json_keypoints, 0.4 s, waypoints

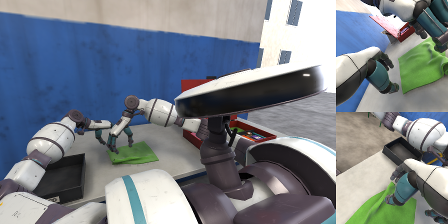R 749 125 924, -3 -15 -99, -24 96 -14, 60, tips 21 18 154, 30 98 155, 6 98 154. L 915 182 912, 24 -30 -92, -21 91 -35, 60, tips 21 -18 153, 30 -98 155, 6 -98 155. Base. Camera -69 235 1361, 87 -40 -28, -41 -91 2
{"right": {"points": [751.7, 143.1, 1042.2, 758.0, 86.5, 929.3, 739.1, 163.2, 918.0], "thumb": [21.3, 17.7, 153.5], "index": [30.0, 97.9, 154.6], "middle": [5.7, 97.8, 154.2]}, "left": {"points": [886.2, 218.4, 1022.8, 907.1, 218.6, 898.1, 923.4, 145.7, 926.2], "thumb": [21.4, -17.8, 153.5], "index": [29.8, -97.8, 154.6], "middle": [5.6, -98.2, 154.8]}, "base": [0.0, 0.0, 0.000]}

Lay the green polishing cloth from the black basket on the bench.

{"right": {"points": [769.2, 60.2, 1064.3, 752.8, 10.9, 949.1, 772.5, 87.3, 940.9], "thumb": [21.3, 17.3, 153.5], "index": [30.1, 97.5, 154.7], "middle": [5.7, 97.9, 154.2]}, "left": {"points": [870.1, 201.8, 1049.2, 875.1, 207.8, 922.9, 918.2, 144.5, 947.1], "thumb": [21.4, -17.5, 153.6], "index": [30.1, -97.9, 154.6], "middle": [5.5, -98.2, 154.7]}, "base": [0.0, 0.1, 0.000]}
